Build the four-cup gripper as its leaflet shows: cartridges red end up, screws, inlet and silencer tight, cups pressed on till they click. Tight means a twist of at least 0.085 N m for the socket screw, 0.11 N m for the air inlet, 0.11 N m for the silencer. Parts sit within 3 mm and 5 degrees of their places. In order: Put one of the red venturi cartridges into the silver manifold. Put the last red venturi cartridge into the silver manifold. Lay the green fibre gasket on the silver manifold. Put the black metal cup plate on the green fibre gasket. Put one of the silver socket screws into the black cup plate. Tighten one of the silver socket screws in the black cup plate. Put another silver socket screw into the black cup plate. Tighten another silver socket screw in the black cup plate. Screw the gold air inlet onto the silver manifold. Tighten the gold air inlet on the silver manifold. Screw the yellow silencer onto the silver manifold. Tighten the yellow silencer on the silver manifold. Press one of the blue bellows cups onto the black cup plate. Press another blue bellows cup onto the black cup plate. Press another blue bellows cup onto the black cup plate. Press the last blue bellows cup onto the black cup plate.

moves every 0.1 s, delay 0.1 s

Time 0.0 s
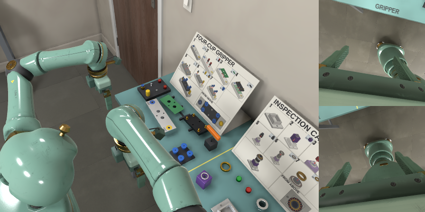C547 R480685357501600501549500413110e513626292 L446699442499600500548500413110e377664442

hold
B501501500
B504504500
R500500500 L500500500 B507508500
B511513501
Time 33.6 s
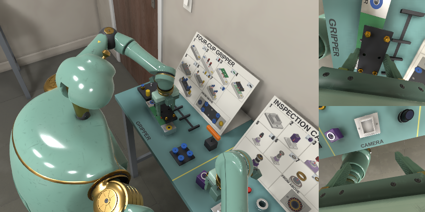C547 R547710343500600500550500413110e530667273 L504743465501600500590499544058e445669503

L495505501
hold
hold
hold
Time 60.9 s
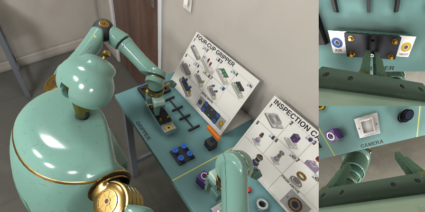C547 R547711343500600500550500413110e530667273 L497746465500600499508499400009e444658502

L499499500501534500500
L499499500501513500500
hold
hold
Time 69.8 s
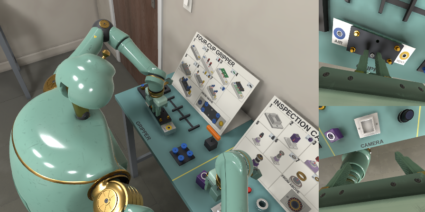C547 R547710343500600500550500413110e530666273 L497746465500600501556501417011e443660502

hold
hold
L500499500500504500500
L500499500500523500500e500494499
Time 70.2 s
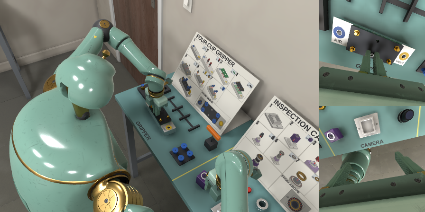C547 R547710343500600500550500413110e530666273 L497746465500600501551501414009e443660502

L500499500500543500500
L500499500500554500500
L500499500500552500500
L500499499500534500500
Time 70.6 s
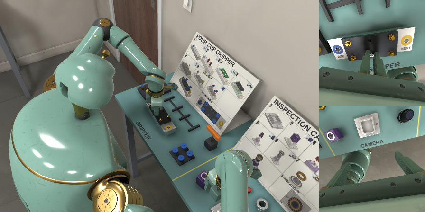C547 R547710343500600500550500413110e530666273 L497746465500600500483500402009e444657501

hold
hold
hold
L499499500500500500510
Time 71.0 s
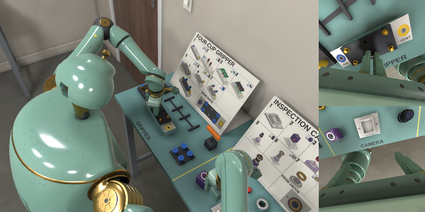C547 R547710343500600500550500413110e530666273 L497746465500600500478500402010e444657501

hold
hold
hold
L500497500
L500490500
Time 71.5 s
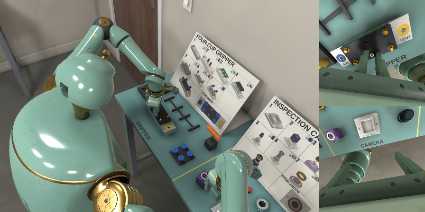C547 R547710343500600500550500413110e530666273 L497746465500600500478500402019e444657501

L499486506500490500503
L497486518500472500500
L495490529500457500500
L495495536500448500500
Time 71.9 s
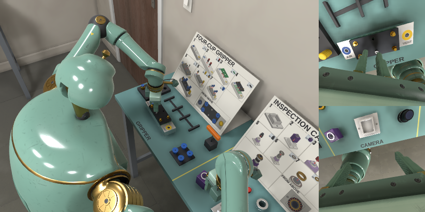C547 R547710343500600500550500413110e530666273 L496741472500600500513500401022e438655503

L494499538500444500500
L494501538500444500500e477514509
L494501538500444500500
L495501538500444500500
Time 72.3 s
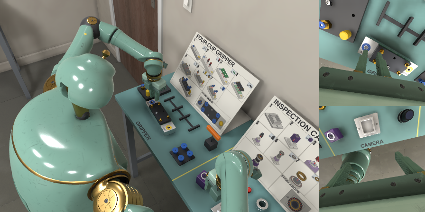C547 R547710343500600500550500413110e530666273 L494741488500600500581500441022e429660507

L495501538500443499500
L495501537500444499500
L494501537500444500500
L494500538501443500500
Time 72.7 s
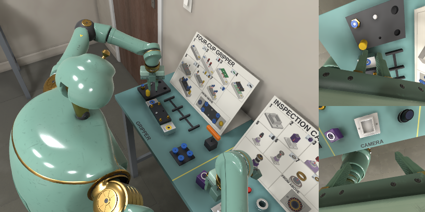C547 R547710343500600500550500413110e530666273 L492741504500600499598500520022e423664508

L495501537501445500500
L495503536500447500500e498505501
L496506528500458500500e500505501
L497509516501475500500e501503500
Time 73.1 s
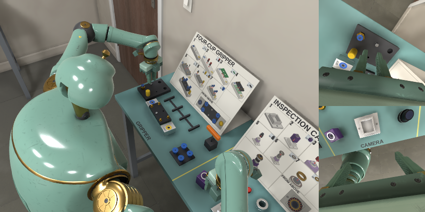C547 R547710343500600500550500413110e530667273 L490743518500600500559500581022e422667509

L498509506501489500500e500503500
L500504502
hold
hold
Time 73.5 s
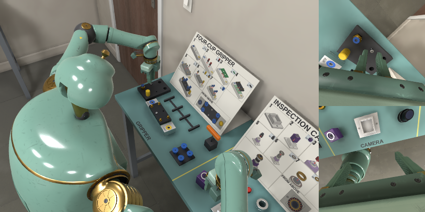C547 R547711343500600500550500413110e530666273 L490746520500600500550500586022e422668509

hold
hold
L499502499
L500506499
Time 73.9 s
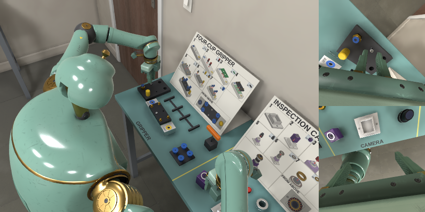C547 R547710343500600500550500413110e530666273 L490746520500600501550500586022e422668509

L500508500
L500508500
L499510499
L499511499
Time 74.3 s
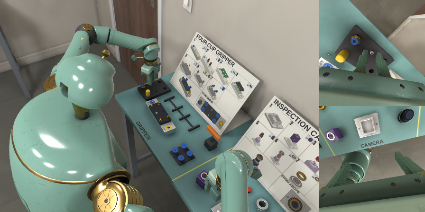C547 R547710343500600500550500413110e530666273 L490750520500600500551500586022e423670509

L500507500
L500503500500500500478
hold
hold
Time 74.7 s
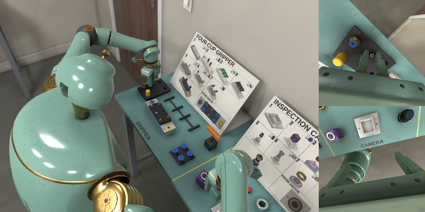C547 R547710343500600500550500413110e530666273 L490752520500600500551500586009e424671509

hold
L499498500
L499492500
L500485500500499499500
L501472498500496500500
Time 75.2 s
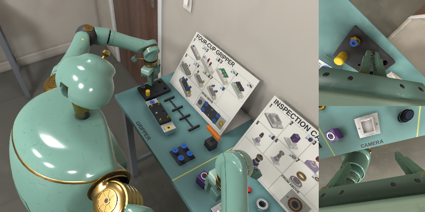C547 R547710343500600500550500413110e530666273 L490749520500600501550499587009e423669509

L501464494500489500500
L504471485499472500500
L506484476499455500500
L508494472499446500500
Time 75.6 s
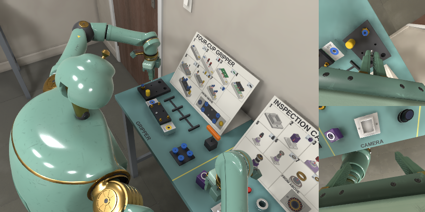C547 R547710343500600500550500413110e530666273 L492738514500600500514500599009e421666509

L508497471500443500500
L508499471500443500500e509499499
L508498471499444500500
L509498471499444500500
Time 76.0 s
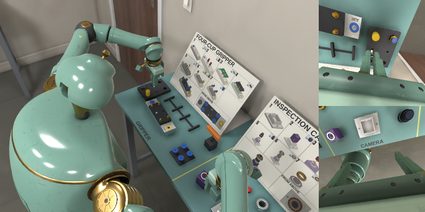C547 R547710343500600500550500413110e530666273 L495737502500600500437500578009e425666508

L508498471500444500500
L508499470500443500500
L508498471500443499500
L508499471499443499500
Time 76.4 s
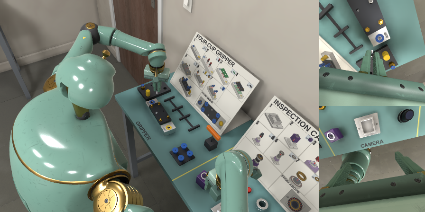C547 R547710343500600500550500413110e530666273 L499736488500600501400500497009e430668508

L508499471499443499500e515504497
L508498471499443500500
L508498471499444500500
L508499471499444500500
